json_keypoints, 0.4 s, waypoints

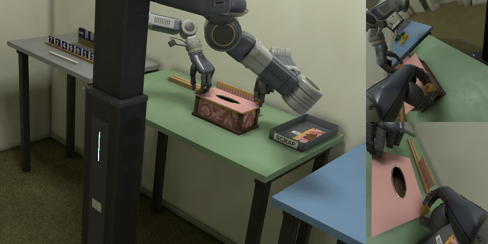R 509 -108 110, -1 -1 -100, 70 71 -1, 30, tips 16 24 124, 24 69 125, 6 69 125, -10 43 56, -22 41 51. L 405 113 111, 0 0 -100, 13 99 0, 32, tips 15 -24 124, 24 -71 126, 6 -71 126, -10 -40 59, -22 -41 53. Base. Camera -1059 -1070 764, 70 60 -39, 68 -73 10
{"right": {"points": [509.2, -107.0, 230.0, 491.2, -125.7, 110.2, 526.1, -90.5, 109.7], "thumb": [15.7, 24.4, 123.6], "index": [23.8, 69.1, 125.1], "middle": [6.1, 69.0, 124.7], "ring": [-10.0, 43.1, 56.1], "little": [-22.0, 41.5, 50.7]}, "left": {"points": [405.5, 112.5, 231.2, 408.3, 138.8, 111.3, 401.7, 87.3, 111.1], "thumb": [15.4, -23.9, 124.0], "index": [24.0, -70.7, 125.8], "middle": [6.1, -70.9, 125.6], "ring": [-9.9, -40.1, 59.2], "little": [-21.9, -40.5, 52.8]}, "base": [0.0, 0.0, 0.000]}

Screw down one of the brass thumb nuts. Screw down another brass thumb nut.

{"right": {"points": [510.0, -107.5, 231.1, 507.7, -132.8, 111.2, 512.4, -82.3, 111.1], "thumb": [15.9, 24.2, 123.5], "index": [23.8, 69.9, 125.1], "middle": [6.1, 69.9, 124.7], "ring": [-9.9, 40.4, 65.3], "little": [-20.8, 39.5, 58.3]}, "left": {"points": [404.9, 112.6, 230.6, 390.2, 135.2, 110.8, 417.7, 91.2, 110.4], "thumb": [15.1, -23.9, 124.0], "index": [23.9, -71.6, 125.8], "middle": [6.1, -70.7, 125.5], "ring": [-9.9, -40.2, 63.5], "little": [-20.9, -39.5, 58.8]}, "base": [0.1, 0.1, 0.000]}
